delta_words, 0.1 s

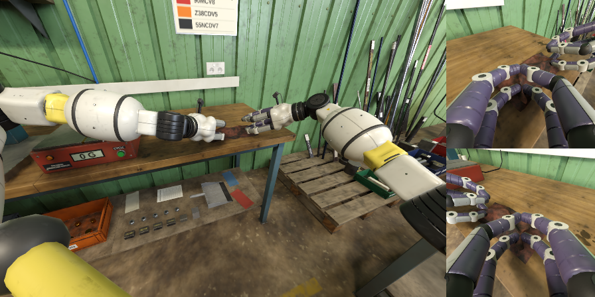R 136 339 806, -79 41 46, 50 0 87, 0, tips 29 -7 236, 29 11 236, -29 11 235, -29 -14 235. L -35 339 742, 39 40 83, 90 -1 -43, 0, tips 29 8 235, 29 -11 235, -29 -10 236, -29 15 236. Camera 1259, 0 53 85, 100 0 0

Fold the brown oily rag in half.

R right 9 down 12 near 4 tipaway 1 ccw 2 tipleft 1t500528485i500459477m500462479r500538480 L right 6 down 12 near 8 tipaway 1 ccw 1t500474486i500539479m500540478r500459479
